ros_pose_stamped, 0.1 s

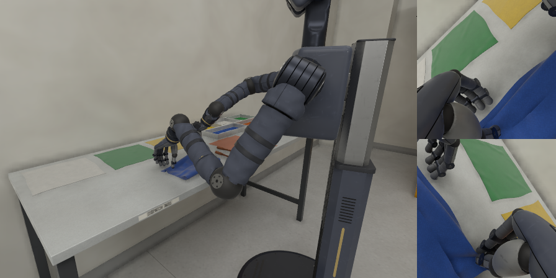R 529 -70 841, 0 0 -100, 97 25 0, 0, tips 15 39 125, 20 51 126, 4 48 125, -13 47 122, -28 49 109. L 559 102 825, 0 0 -100, -93 37 0, 32, tips 15 -23 124, 21 -70 125, 4 -70 125, -13 -71 122, -28 -73 109. Base. Camera 32 875 1211, 39 -87 -29, -91 -41 0
right_pose: {position: {x: 0.5293, y: -0.0705, z: 0.8408}, orientation: {x: 0.614, y: 0.789, z: -0.001, w: 0.001}}
right_gripper: {position: 0.0000}
right_thumb: {thumb_x: 0.0153, thumb_y: 0.0391, thumb_z: 0.1252}
right_index: {index_x: 0.0203, index_y: 0.0508, index_z: 0.1257}
right_middle: {middle_x: 0.0041, middle_y: 0.0477, middle_z: 0.1255}
right_ring: {ring_x: -0.0127, ring_y: 0.0467, ring_z: 0.1219}
right_little: {little_x: -0.0281, little_y: 0.0491, little_z: 0.1095}
left_pose: {position: {x: 0.5594, y: 0.1020, z: 0.8252}, orientation: {x: -0.561, y: 0.828, z: 0.001, w: 0.001}}
left_gripper: {position: 0.0317}
left_thumb: {thumb_x: 0.0149, thumb_y: -0.0234, thumb_z: 0.1242}
left_index: {index_x: 0.0212, index_y: -0.0702, index_z: 0.1252}
left_middle: {middle_x: 0.0040, middle_y: -0.0699, middle_z: 0.1255}
left_ring: {ring_x: -0.0127, ring_y: -0.0711, ring_z: 0.1219}
left_little: {little_x: -0.0279, little_y: -0.0727, little_z: 0.1090}
base: {forward: 0.0000, left: 0.0000, turn_left: 0.000}

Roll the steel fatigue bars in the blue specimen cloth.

right_pose: {position: {x: 0.5298, y: -0.0704, z: 0.8409}, orientation: {x: 0.614, y: 0.789, z: -0.001, w: 0.001}}
right_gripper: {position: 0.0006}
right_thumb: {thumb_x: 0.0169, thumb_y: 0.0604, thumb_z: 0.1166}
right_index: {index_x: 0.0196, index_y: 0.0397, index_z: 0.1214}
right_middle: {middle_x: 0.0046, middle_y: 0.0425, middle_z: 0.1229}
right_ring: {ring_x: -0.0127, ring_y: 0.0467, ring_z: 0.1220}
right_little: {little_x: -0.0276, little_y: 0.0499, little_z: 0.1095}
left_pose: {position: {x: 0.5596, y: 0.1020, z: 0.8200}, orientation: {x: -0.561, y: 0.828, z: 0.001, w: 0.001}}
left_gripper: {position: 0.0318}
left_thumb: {thumb_x: 0.0147, thumb_y: -0.0229, thumb_z: 0.1239}
left_index: {index_x: 0.0210, index_y: -0.0696, index_z: 0.1250}
left_middle: {middle_x: 0.0039, middle_y: -0.0707, middle_z: 0.1248}
left_ring: {ring_x: -0.0127, ring_y: -0.0712, ring_z: 0.1219}
left_little: {little_x: -0.0280, little_y: -0.0721, little_z: 0.1096}
